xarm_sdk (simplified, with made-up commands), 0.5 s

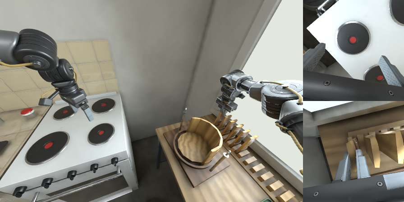R 690 -447 174, 10 -24 -97, -92 -40 0, 12. L 443 363 342, 0 0 -100, 41 91 0, 110. Base. Camera 136 8 683, 78 7 -62, 9 -100 0
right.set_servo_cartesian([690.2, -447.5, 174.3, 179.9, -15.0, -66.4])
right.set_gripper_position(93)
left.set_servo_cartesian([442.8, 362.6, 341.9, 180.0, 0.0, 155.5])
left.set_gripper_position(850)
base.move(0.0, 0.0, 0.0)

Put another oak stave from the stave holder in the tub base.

right.set_servo_cartesian([687.1, -439.7, 221.3, 179.9, -15.1, -66.4])
right.set_gripper_position(0)
left.set_servo_cartesian([442.7, 362.7, 341.9, 180.0, 0.0, 155.5])
